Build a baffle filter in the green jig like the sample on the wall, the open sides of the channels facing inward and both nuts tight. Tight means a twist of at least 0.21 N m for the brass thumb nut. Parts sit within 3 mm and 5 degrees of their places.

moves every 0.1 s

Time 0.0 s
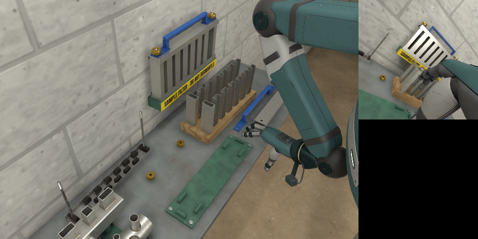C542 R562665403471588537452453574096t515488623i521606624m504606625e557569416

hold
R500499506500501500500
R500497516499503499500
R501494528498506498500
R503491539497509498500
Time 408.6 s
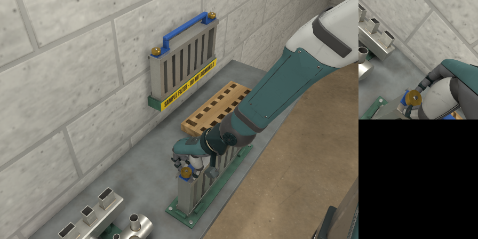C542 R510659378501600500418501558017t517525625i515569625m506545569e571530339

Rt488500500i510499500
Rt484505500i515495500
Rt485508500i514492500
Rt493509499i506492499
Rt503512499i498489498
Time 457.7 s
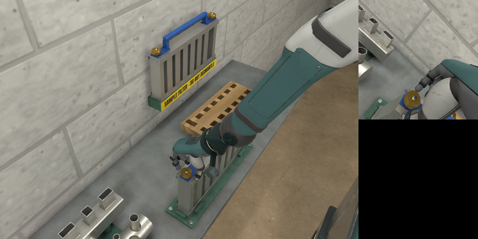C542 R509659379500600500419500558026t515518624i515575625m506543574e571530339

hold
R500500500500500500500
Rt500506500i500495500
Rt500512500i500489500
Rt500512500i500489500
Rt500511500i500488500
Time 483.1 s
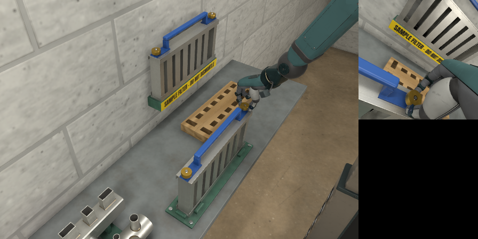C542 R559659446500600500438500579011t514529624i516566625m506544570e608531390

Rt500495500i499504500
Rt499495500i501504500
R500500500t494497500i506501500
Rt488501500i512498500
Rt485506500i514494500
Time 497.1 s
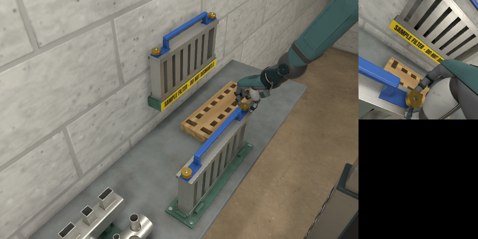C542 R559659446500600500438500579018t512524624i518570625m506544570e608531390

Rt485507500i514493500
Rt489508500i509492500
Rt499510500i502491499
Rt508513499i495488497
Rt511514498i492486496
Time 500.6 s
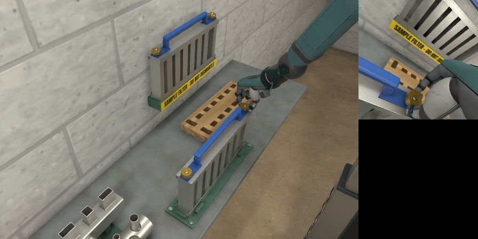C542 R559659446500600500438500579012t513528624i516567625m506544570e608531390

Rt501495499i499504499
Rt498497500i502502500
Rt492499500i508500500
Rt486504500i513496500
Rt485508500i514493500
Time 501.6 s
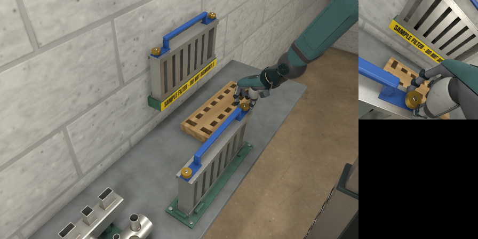C542 R559659446500600500438500579002t500535624i529561625m506544570e608531390

Ri494489496
Rt512507499i493489496
Rt513509498i493489495
Rt513510497i493488495
Rt513511496i493488495
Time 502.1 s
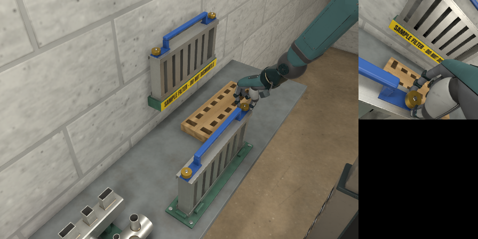C542 R559659446500600500438500579008t505531624i524564625m506544570e608531390

Rt513512496i494487495
Ri496486495
Rt510514496
Rt503497500i498501500
Rt502495500i500504500
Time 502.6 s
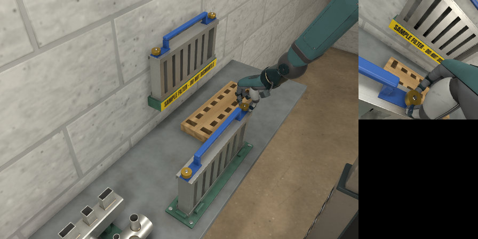C542 R559659446500600500438500579012t514528624i515567625m506544570e608531390

Rt500495500i501504500
Rt495498499i506501499
R500500500t488502500i512497500
Rt484506500i514493500
Rt488508500i510492500
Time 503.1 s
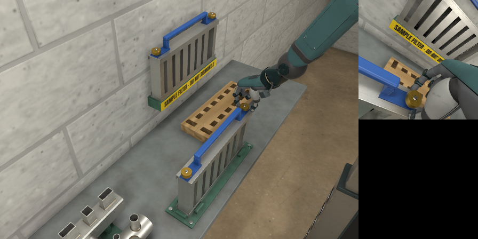C542 R559659446500600500438500579015t503526624i527567625m506544570e608531390

Rt497509499i503491499
Rt506512499i496489498
Rt511514498i492486496
Rt512508499i493488496
hold
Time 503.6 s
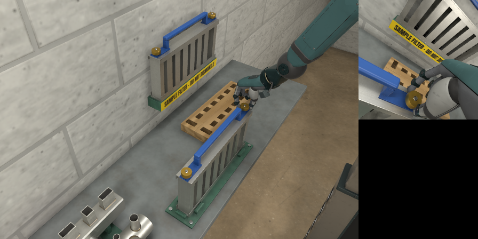C542 R559659446500600500438500579003t501535624i529562625m506544570e608531390

Rt512507499i494488496
Rt512509498i493488495
Rt512509497i492488495
Rt512510497i492488495
Rt512512496i493487495
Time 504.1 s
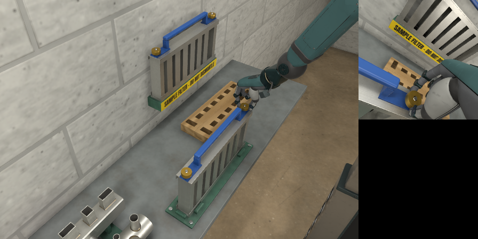C542 R559659446500600500438500579010t508530624i522565626m506544570e608531390

Rt511513496i495486495
hold
Rt502499499i498500499
Rt500496499i499503499
Rt500495500i500504500
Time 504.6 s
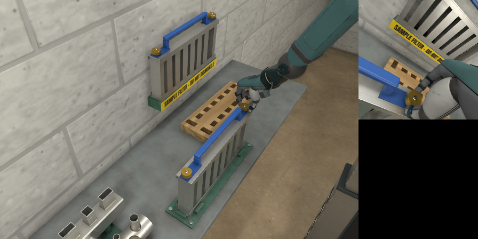C542 R559659446500600500438500579014t515527624i515568625m506544570e608531390

Rt496496500i503502500
Rt490500500i509499500
Rt485505500i514495500
Rt486508500i513492500
Rt493509500i507492500
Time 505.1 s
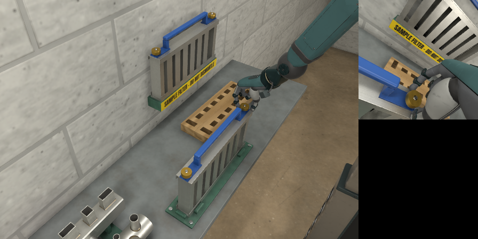C542 R559659446500600500438500579012t500528624i529566625m506544570e608531390

Rt503511499i499490498
Rt510513499i493487497
Rt511513498i492486495
Rt511507499i493489496
Ri494490496
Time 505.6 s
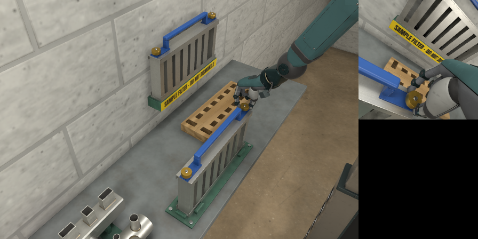C542 R559659446500600500438500579002t501536624i529560625m506544570e608531390

Rt512507499i493490496
Rt512508497i493489495
Rt513509497i493489495
Rt513511496i494488495
Ri495487495
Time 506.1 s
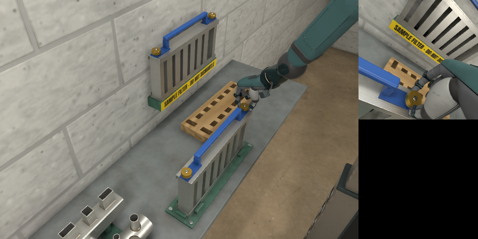C542 R559659446500600500438500579009t508530624i522565625m506544570e608531390

Rt510513496i496486496
hold
Rt502497500i498502500
Rt500494499i500504499
Rt498495499i502504499
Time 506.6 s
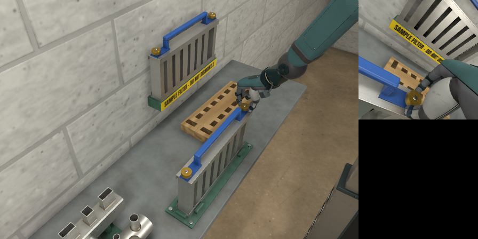C542 R559659446500600500438500579014t515527624i515567625m506544570e608531390

Rt492498500i507501500
Rt486503500i512497500
Rt485507500i514493500
Rt490509500i509492500
Rt499510500i502491499
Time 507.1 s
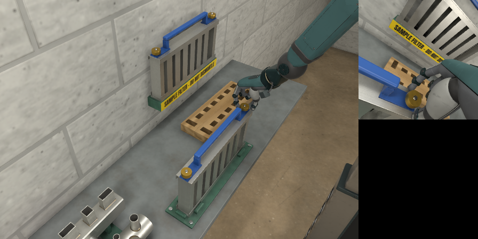C542 R559659446500600500438500579010t498529624i531564625m506544570e608531390

Rt507513499i495488497
Rt511514498i492486496
Rt511507500i493489497
Rt512507499
Ri494489496
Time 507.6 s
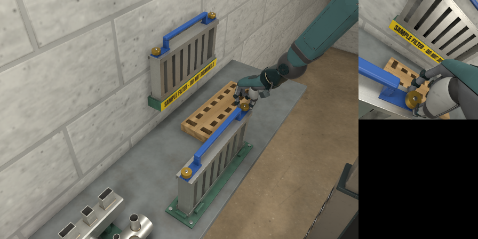C542 R559659446500600500438500579003t502534624i528561625m506544570e608531390

Rt512508497i493489495
Rt513509497i493489495
Rt513510496i493488495
Rt513512496i494487495
Ri495486496
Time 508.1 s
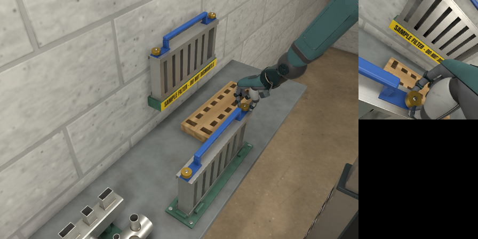C542 R559659446500600500438500579010t508529624i521565625m506544570e608531390

Rt510515496
Rt504499500i498501500
Rt501496499i499503499
Rt500495499i500504499
R500500500t496497500i505502500
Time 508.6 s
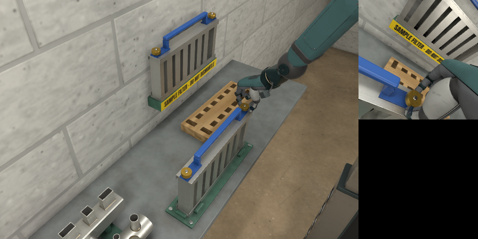C542 R559659446500600500438500579017t514525624i515569625m506544570e608531390

Rt489501500i511498500
Rt485506500i514494500
Rt486508500i512492500
Rt495509500i505492499
Rt504512500i497489498
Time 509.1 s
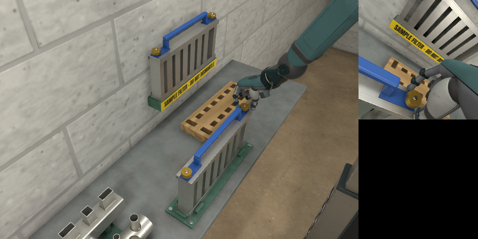C542 R559659446500600500438500579008t497531624i532563625m506544570e608531390

Rt511514498i493486496
Rt513509499i493488496
Rt512507499i493489496
Ri493489496
Rt512508498i493489495
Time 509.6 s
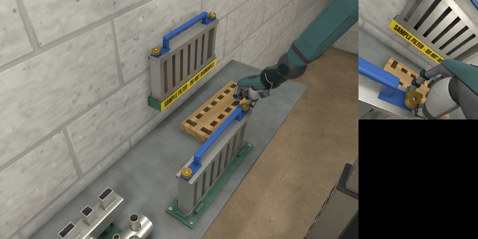C542 R559659446500600500438500579005t502533624i528562625m506544570e608531390

Rt513509497i493488495
Rt513510496i493488495
Rt513511496i494487495
Rt512512496i495486495
Rt511513496i497486496
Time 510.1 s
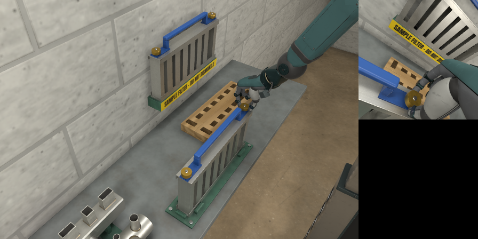C542 R559659446500600500438500579011t510529624i519566625m506544570e608531390

Rt505499500i496500500
Rt503496500i498502500
Rt502495500i499504500
Rt499496500i503502499
Rt492499500i509500500
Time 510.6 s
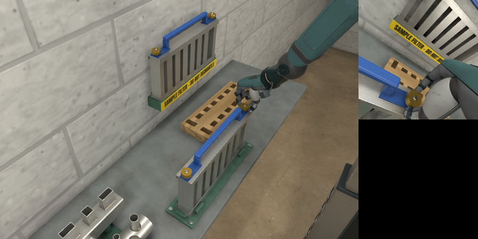C542 R559659446500600500438500579017t514525624i515570625m506544570e608531390

Rt486504500i513496500
Rt485508500i514493500
Rt491509500i508492500
Rt501511499i500490498
Rt509513499i494487497
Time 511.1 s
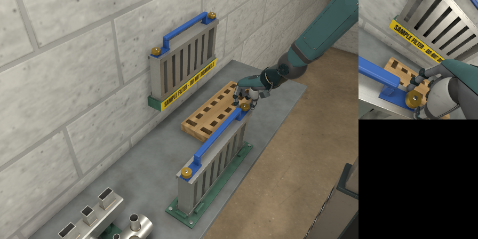C542 R559659446500600500438500579005t498533624i532562625m506544570e608531390

Rt511513498i492485495
Rt512507499i493488496
Ri493489496
Rt512507499i492489496
Rt512509498i492489495
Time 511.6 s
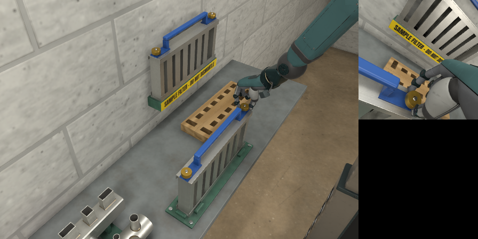C542 R559659446500600500438500579006t504533624i528562626m506544570e608531390

Rt512510497i493488495
Rt512511496i494487495
Rt511512495i494486495
Rt510513495i495486495
hold
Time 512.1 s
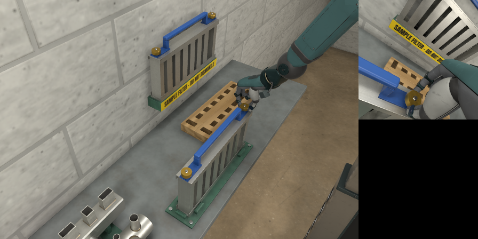C542 R559659446500600500438500579011t513529624i517566625m506544570e608531390

Rt501498500i498501500
Rt500495500i500504500
Rt499495500
Rt494497500i506501500
Rt488502500i512498500
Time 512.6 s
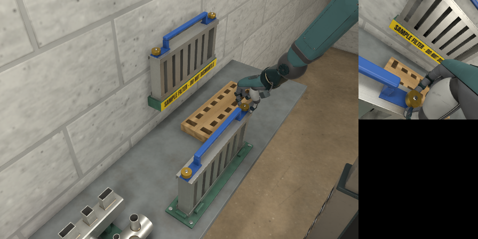C542 R559659446500600500438500579018t513524624i517570625m506544570e608531390

Rt484506500i514494500
Rt488509500i511492500
Rt497510500i503491499
Rt506512499i496488497
Rt511514498i492486495
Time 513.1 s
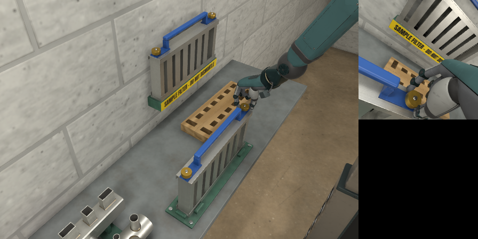C542 R559659446500600500438500579002t500535624i531560625m506544570e608531390

Rt511507499i493489496
Rt511506499
Rt511507499i493489496
Rt511508498i493489496
Rt512509497i493489495
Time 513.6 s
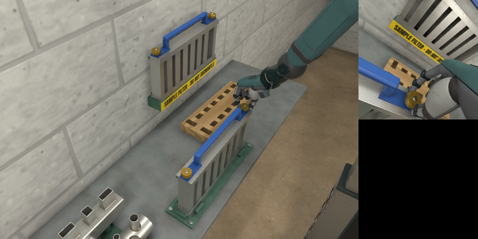C542 R559659446500600500438500579005t503533624i527562625m506544570e608531390

Rt513510496i494488495
Rt512511496i494488495
Rt511513496i495487495
Rt509514496
Rt503499500i497500500
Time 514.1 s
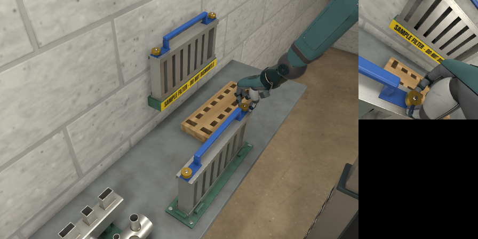C542 R559659446500600500438500579011t513529624i516566625m506544570e608531390

Rt501496500i498503500
R500500500t500495500i499504500
Rt497497500i503502500
Rt491500500i510499500
Rt486505500i514495500
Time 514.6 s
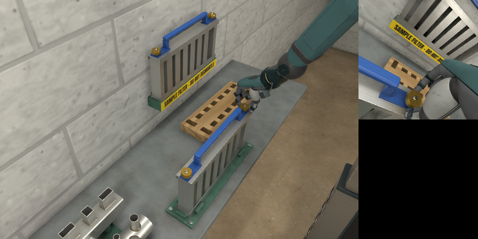C542 R559659446500600500438500579018t510524624i519569625m506544570e608531390

Rt486508499i513493499
Rt493509499i507492499
Rt503511499i499490498
Rt509513499i493487497
Rt510512499i492486496
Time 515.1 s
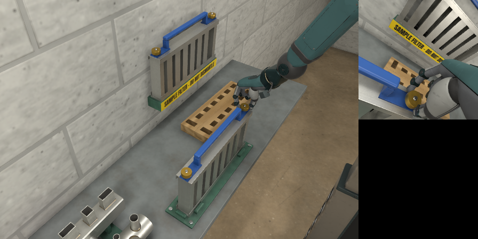C542 R559659446500600500438500579002t501535624i530560625m506544570e608531390

Rt511507500i493489497
Rt512507499i494490496
Rt512507498i493490495
Rt512509497i493489495
Rt513510496i493489495
